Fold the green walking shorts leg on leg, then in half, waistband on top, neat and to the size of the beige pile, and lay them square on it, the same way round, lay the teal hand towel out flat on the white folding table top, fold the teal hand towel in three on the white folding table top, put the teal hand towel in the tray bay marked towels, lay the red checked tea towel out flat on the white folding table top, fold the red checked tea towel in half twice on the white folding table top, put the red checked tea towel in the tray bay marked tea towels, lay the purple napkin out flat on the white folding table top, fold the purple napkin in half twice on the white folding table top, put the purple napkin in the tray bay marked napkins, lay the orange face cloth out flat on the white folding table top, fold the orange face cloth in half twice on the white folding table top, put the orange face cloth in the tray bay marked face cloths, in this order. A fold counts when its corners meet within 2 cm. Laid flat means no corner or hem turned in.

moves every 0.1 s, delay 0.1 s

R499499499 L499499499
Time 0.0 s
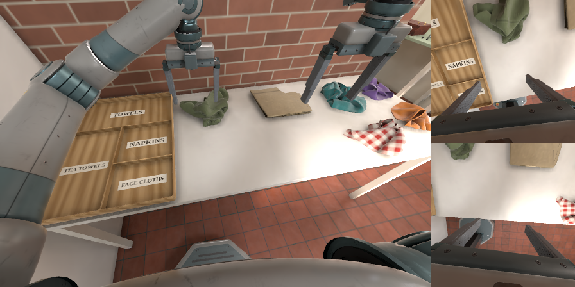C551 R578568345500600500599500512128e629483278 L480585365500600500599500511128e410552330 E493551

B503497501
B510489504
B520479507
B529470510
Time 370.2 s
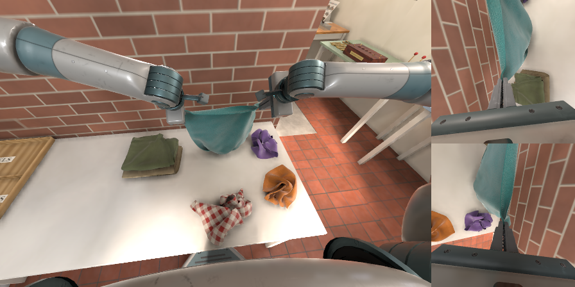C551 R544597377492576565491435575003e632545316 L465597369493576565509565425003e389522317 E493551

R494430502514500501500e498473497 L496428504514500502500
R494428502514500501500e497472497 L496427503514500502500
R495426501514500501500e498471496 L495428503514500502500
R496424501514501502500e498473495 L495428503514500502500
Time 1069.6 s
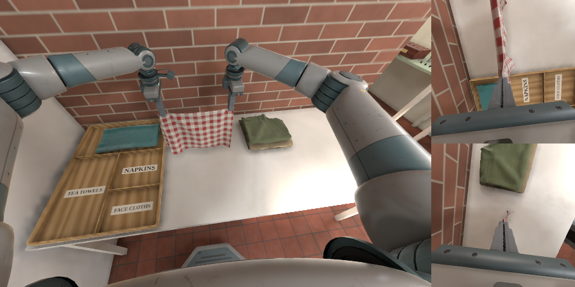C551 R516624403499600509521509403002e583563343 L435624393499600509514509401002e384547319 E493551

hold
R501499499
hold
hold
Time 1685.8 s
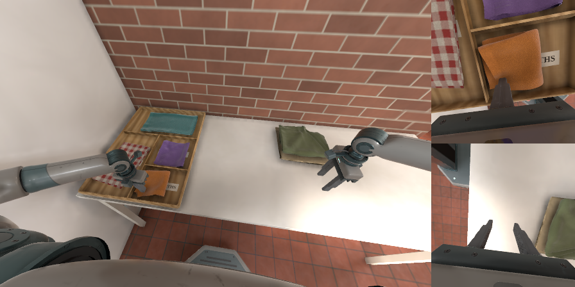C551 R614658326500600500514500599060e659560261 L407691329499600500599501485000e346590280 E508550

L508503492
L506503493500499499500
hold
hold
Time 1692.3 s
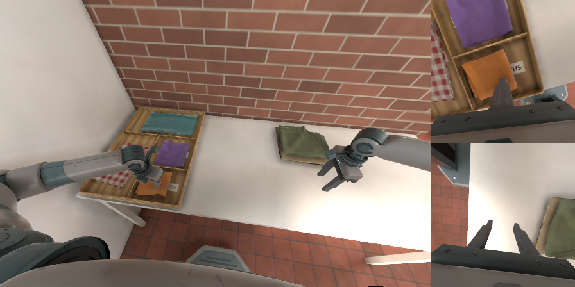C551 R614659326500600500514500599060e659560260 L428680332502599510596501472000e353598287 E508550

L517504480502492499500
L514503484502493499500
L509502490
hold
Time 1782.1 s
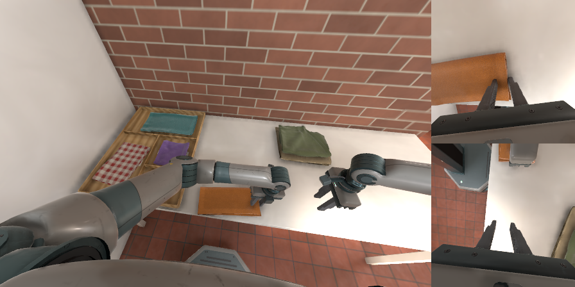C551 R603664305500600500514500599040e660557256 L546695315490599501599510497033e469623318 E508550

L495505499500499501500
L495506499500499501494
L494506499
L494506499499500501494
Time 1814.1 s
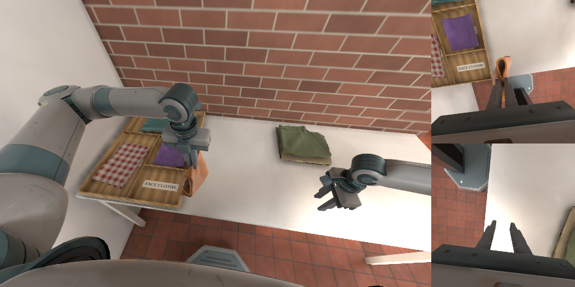C551 R603664304500600500514500599040e660557255 L477621324500600500599500485008e394567338 E508550

L498497499
L499498499500499500500
hold
L499499499
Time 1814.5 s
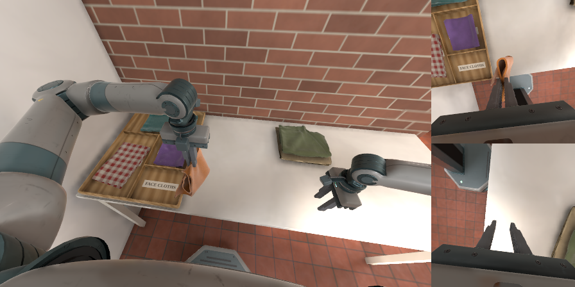C551 R603664304500600500514500599040e660557255 L477620324500600500599500486008e394565338 E508550

hold
hold
hold
hold
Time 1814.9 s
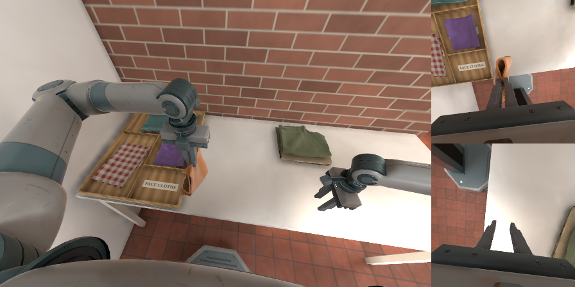C551 R603664304500600500514500599040e660557255 L477620324500600500599500486008e394565339 E508550

hold
hold
hold
hold
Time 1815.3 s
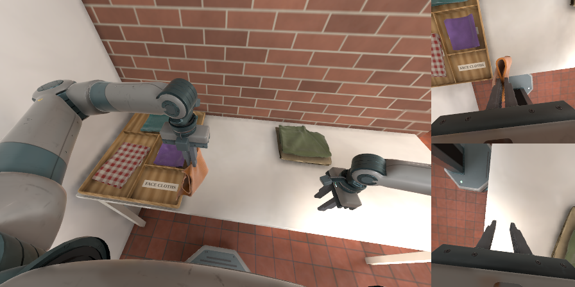C551 R603664304500600500514500599040e660557255 L477620324500600500599500486008e394565339 E508550

hold
hold
hold
hold
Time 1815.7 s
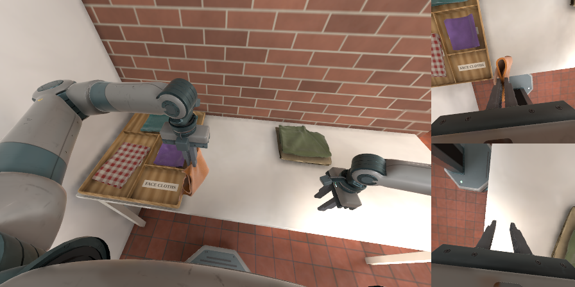C551 R603664304500600500514500599040e660557255 L477620324500600500599500486008e394565339 E508550

hold
hold
hold
hold
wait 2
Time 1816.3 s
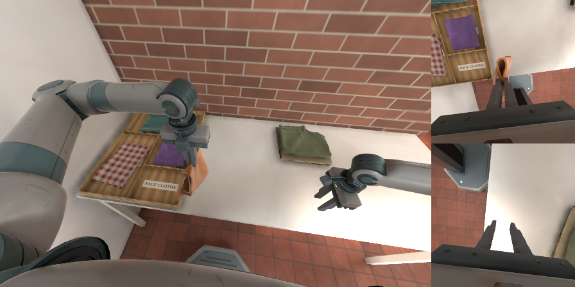C551 R603664304500600500514500599040e660557255 L477620324500600500599500486008e394565339 E508550

hold
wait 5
R497495504501500503503 L501498503500504500500
R494491510501500507495 L503497507500509500500
R490485516502501512500 L505496512500515500500
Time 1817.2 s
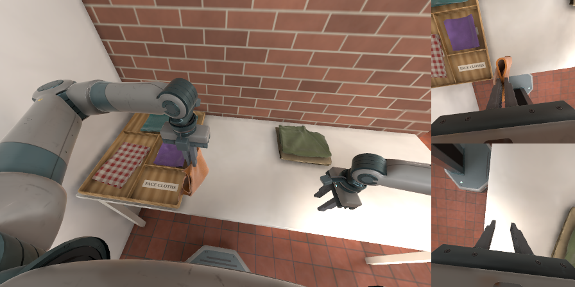C551 R603663305499600500514500599040e660557255 L477620324500600500599500484008e394565339 E508550

R487481521502501515497 L506495515500519500500
R484479524503501518500 L507495518500522500500
R481478526503501519497 L508495519501523500500
R479478526504501519500 L508495520501524500500
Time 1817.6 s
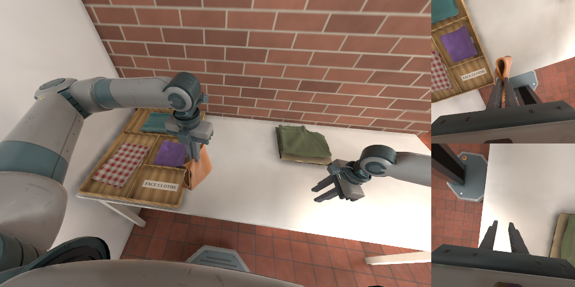C551 R598657312480598502515500599028e661556251 L479618330500600499592500462008e396564340 E508550

R478478526504501519496 L509495520501524500500
R477479526504501519500 L509494521501524500500
R476481527503501519497 L509494521501524500500
R475481528503501519500 L509494520500524500500
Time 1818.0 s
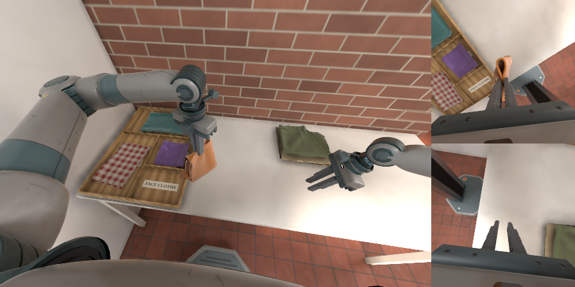C551 R593652320463593506516500599021e661556251 L482617336500600500581500442008e398563341 E508550

R474482528504501519497e497503512 L508495519500524500500
R473483527504502519500 L508496519500524500500
R473484526504502519496 L508496518501524500500
R473486526504502518500 L508496518501524500500
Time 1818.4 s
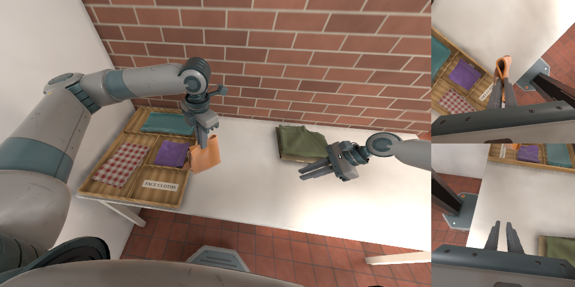C551 R585646328445583509517500599014e661556253 L485616342500600499564500423008e401562342 E508550

R473487527504501518497 L508495519501524500500
R472487527504501518500 L508495519500524499500
R470487527504501518500 L508495520500524499500
R467487526504502518500 L508495519500524499500
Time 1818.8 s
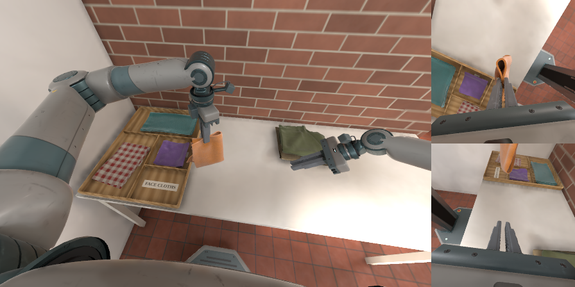C551 R575642338429569513518500598011e658562259 L488614349500600499539500408007e405561343 E508550

R464488526504502518496e490523520 L508496519501524500500
R462490527504502518500e488525523 L507496519501524500500
R461491528504501518495e485533523 L507497519501524500500
R460492528504501518500e483542520 L506497519501524500500
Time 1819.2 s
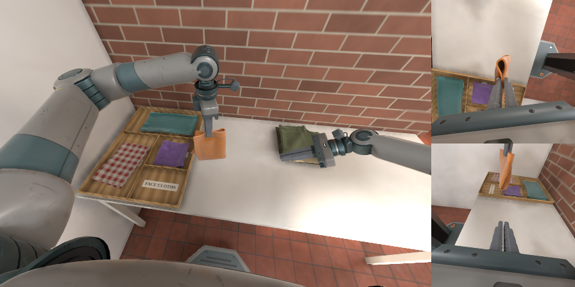C551 R564639347417553516519500598000e655569265 L491613355500600500514500401007e408560344 E508550

R461493526504502518500e481549516 L505498519500524500500
R466494521503502515500e482548511 L504498517500521500500
R472495516503502512500e484542507 L504498514500516500500
R482496509502501508500 L502498508501510499500
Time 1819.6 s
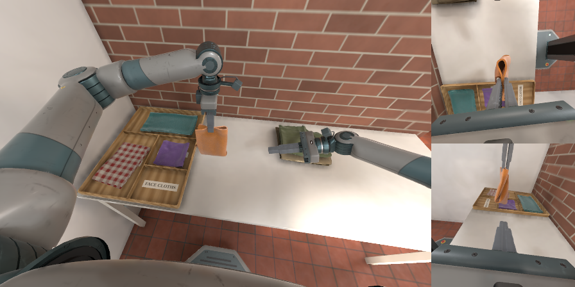C551 R553638354409538519520500598000e650583269 L493613361499600499491499400007e411559345 E508550

R490498504
hold
hold
L499499499500501500500
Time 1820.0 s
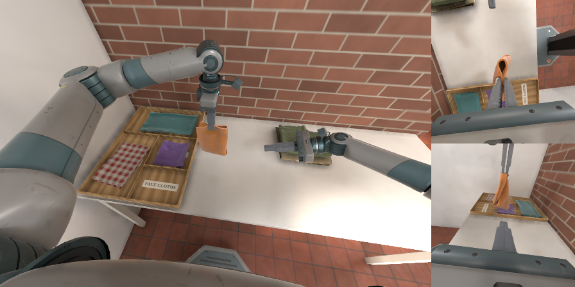C551 R551637355408534519521500598000e649587269 L493613362500600500487500401007e411559345 E508550

hold
hold
hold
hold
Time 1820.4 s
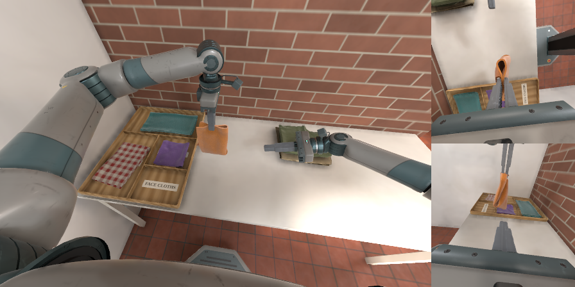C551 R551637355408534520521500598000e649587269 L493613362500600500486500401007e411559345 E508550

hold
hold
hold
hold
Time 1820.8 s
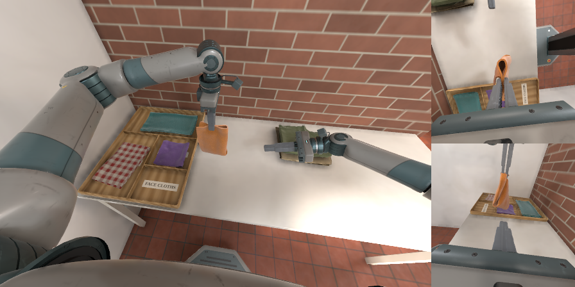C551 R551637355408534520521500598000e649587269 L493613362500600500486500401007e411559345 E508550

hold
hold
hold
hold
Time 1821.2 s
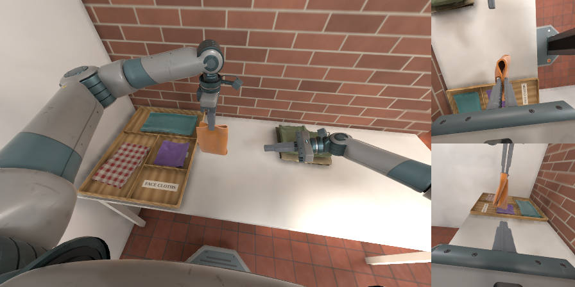C551 R551637355408534520521500598000e649587269 L493613362500600500486500401007e411559345 E508550

hold
hold
R494493501e497504503
R489487503e495506504
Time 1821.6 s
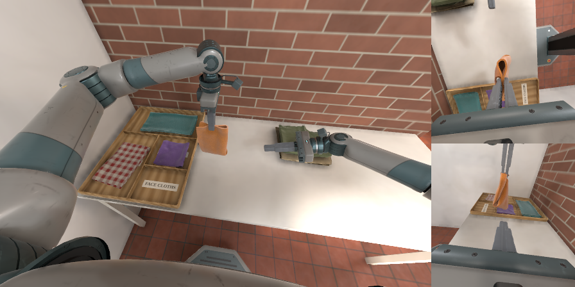C551 R551637355408534520521500598000e649587269 L493613362500600500486500401007e411559345 E508550

R483479505500500501500e495503508
R479474506
R476470508
R475469508501500501500
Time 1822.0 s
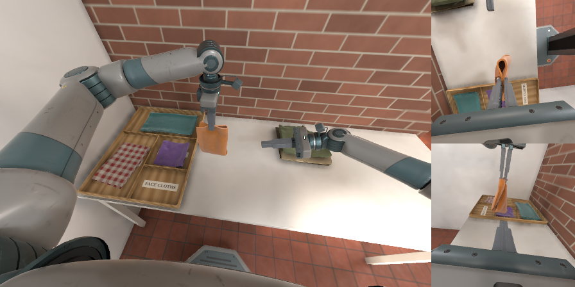C551 R546630358408534520521500598000e648587272 L493613362500600500486500401007e411559345 E508550

R475469509
R475469509501500502500 L499499499
R474468508
R475469507e492489519
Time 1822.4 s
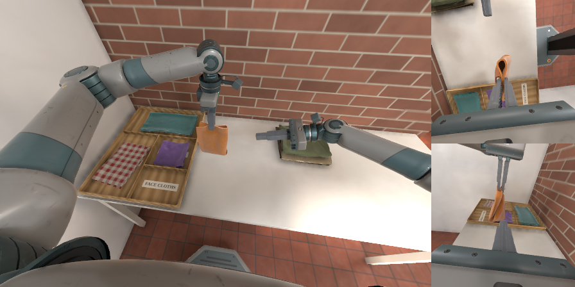C551 R538621361407532520521500598000e646584276 L493613362500600500486500401007e411559345 E508550

R479472506500500501500e494488517
R484477504e495490514
R489485502e496495509
Re497498506
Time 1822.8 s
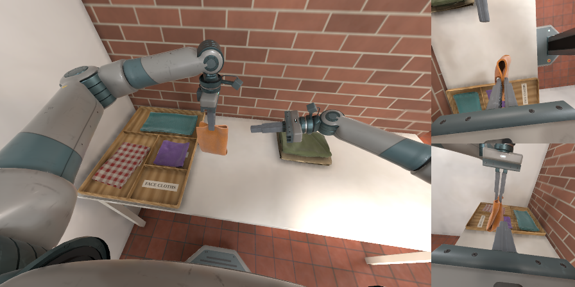C551 R533614362407531520521500598000e645581280 L494613362500600500486500401007e411559345 E508550

hold
hold
hold
hold
R497497500500500499515
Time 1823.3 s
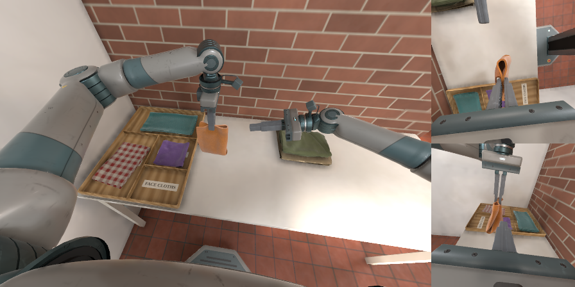C551 R532613363407531520521500598000e645580281 L494613362500600500486500401007e411559345 E508550

R496496500500500498540
R494493501499500496529
R493492502499500495527
R492490503499500494500
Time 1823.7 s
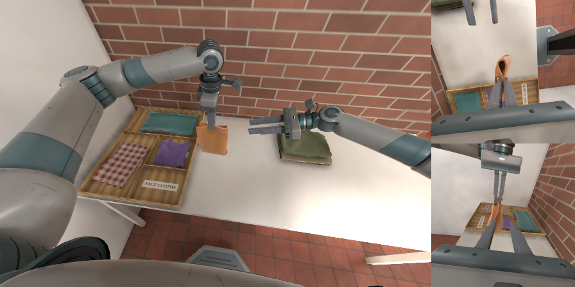C551 R531612363408533519521500598056e644579282 L493613362500600500486500401007e411559345 E508550

R491491502499500494512
R491491502499500495500
R492492501499500496500
R495494501
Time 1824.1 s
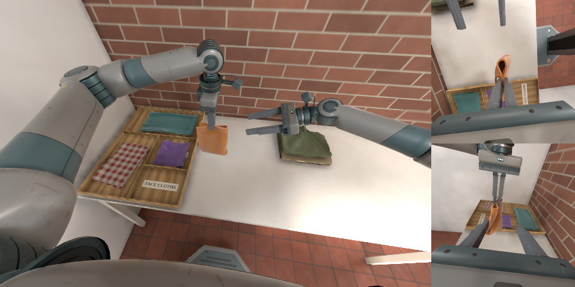C551 R529609364410539519521500598080e643572286 L494613362500600500486500401007e411559345 E508550

hold
hold
R499499499
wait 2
R493492496500500496495
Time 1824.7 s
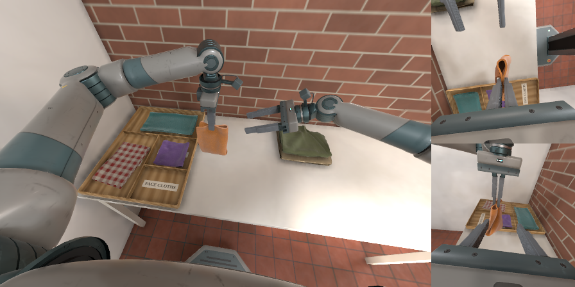C551 R528608365410540519521500598080e643571287 L494613362500600500486500401007e411559345 E508550

R488485494499499491487
R481478492498498486500e489450523
R478477492497497482492e482440530
R476480492496497480500e475436533
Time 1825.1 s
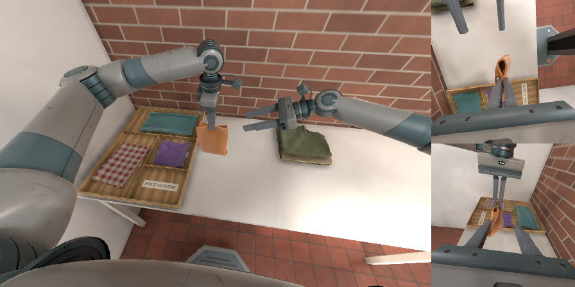C551 R524604363414548517520500598059e641559292 L493613362500600500486500401007e411559345 E508550

R475485492496497479494
R475492493496497479500
R475499493497498480494
R475505494498498482500
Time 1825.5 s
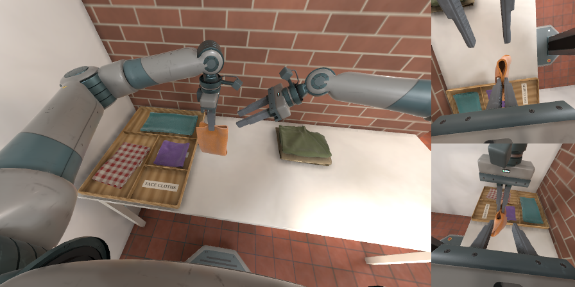C551 R517601361426566512516500599047e631542302 L494613362500600500486500401007e411559345 E508550

R476509495498498484497
R479511496498499487500
R482512498498499489500e467482521
R484512499
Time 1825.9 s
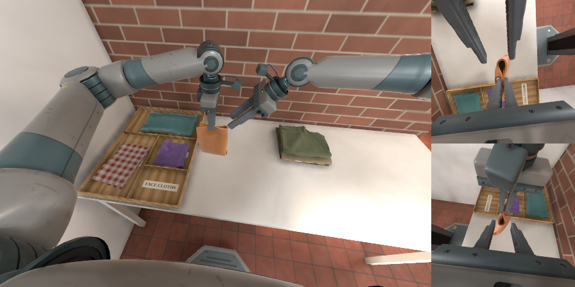C551 R511603360437577509514500599044e623535308 L494614362500600500486500401007e412559345 E508550

R486513499500500496497
R487513499
R489514499
R491513499
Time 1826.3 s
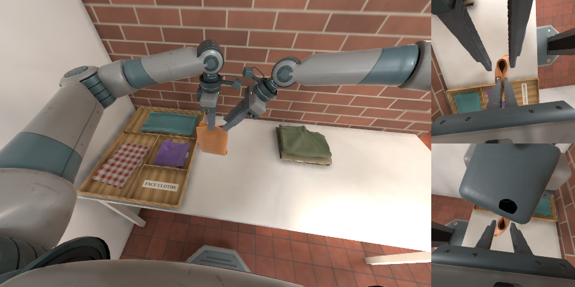C551 R505607360442581508514500599041e616532313 L494613362500600500486500401007e412559345 E508550

R494510499
R496506499
hold
hold
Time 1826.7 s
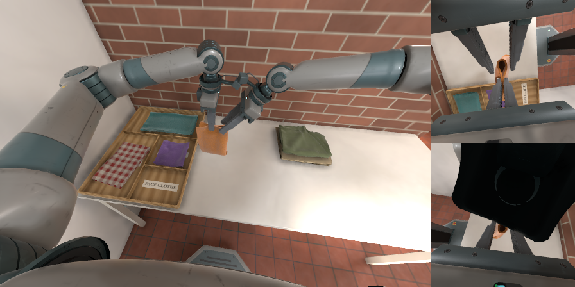C551 R504610360442581508514500599041e614533314 L494613362500600500486500401007e412559345 E508550

R500500498
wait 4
R501499498
hold
hold
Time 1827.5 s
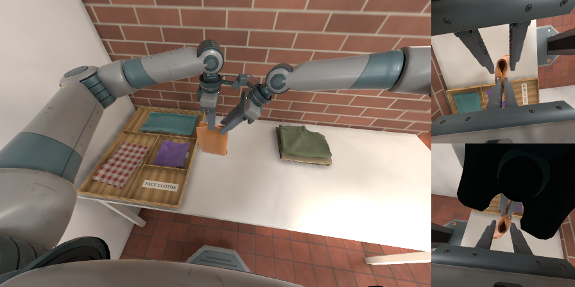C551 R504611360442581508514500599041e614533314 L494613362500600500486500401007e412559345 E508550

hold
hold
R499499499500500500492
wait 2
R500499498
hold
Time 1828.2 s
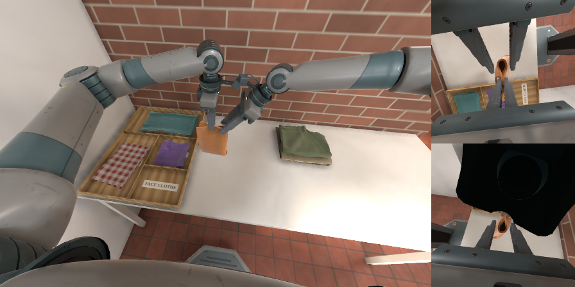C551 R504611360442581508514500599041e614533314 L494613362500600500486500401007e412559345 E508550

hold
R500499499500500500487
R500499499
hold
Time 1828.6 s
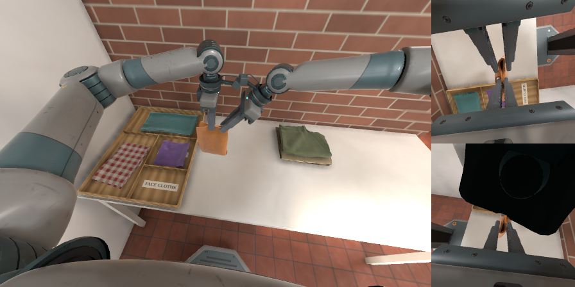C551 R504611360442581508514500599020e615533314 L494613362500600500486500401007e412559345 E508550

hold
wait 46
R500499499500500500490
R500499499500500500490
R500499499500500500497
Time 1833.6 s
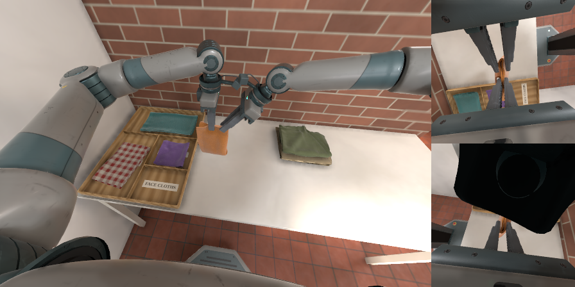C551 R504611360442581508514500599010e615534314 L494613362500600500486500401007e412559345 E508550

hold
hold
hold
hold
R500500499
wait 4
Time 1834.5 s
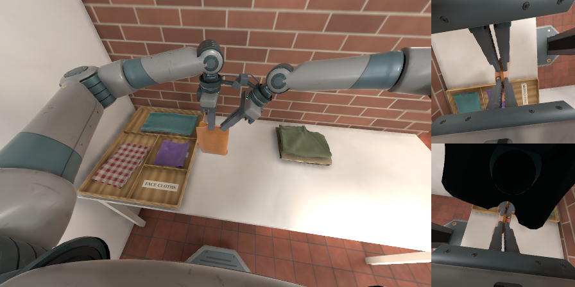C551 R504611360442581508514500599006e615534314 L494613362500600500486500401007e412559345 E508550

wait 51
L499498499500500500523
L498497499500500500540
L495497500500500500538
L493497500
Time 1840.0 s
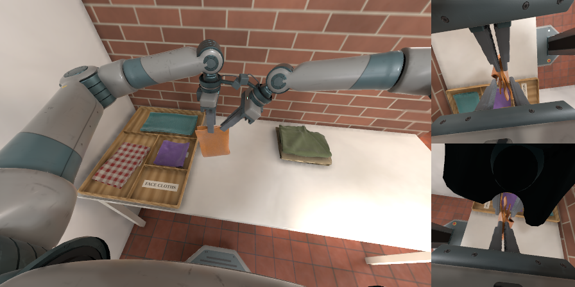C551 R504611360442581508514500599006e615534314 L493613362500600500486500401048e411559345 E508550

L494497499
hold
hold
L499499499
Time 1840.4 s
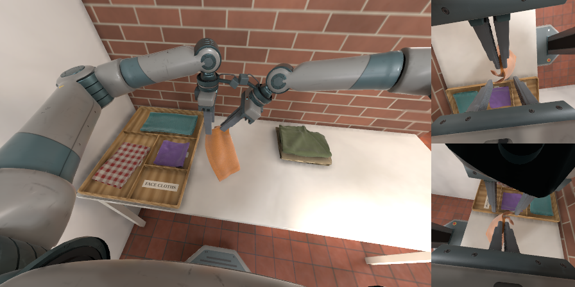C551 R504611360442581508514500599006e615534314 L492612362500600500486500401060e410559344 E508550

hold
hold
hold
hold
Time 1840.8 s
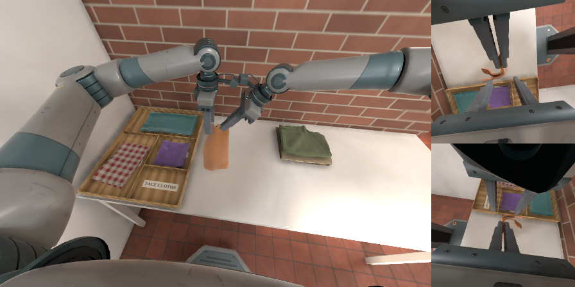C551 R504611360442581508514500599006e615534314 L492612363500600500486500401060e410559344 E508550

hold
hold
hold
hold
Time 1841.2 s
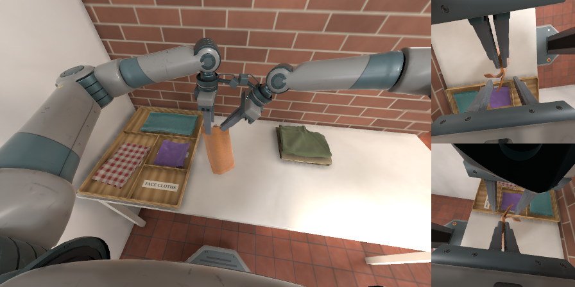C551 R504611360442581508514500599006e615534314 L491612363500600500486500401060e410559344 E508550

hold
hold
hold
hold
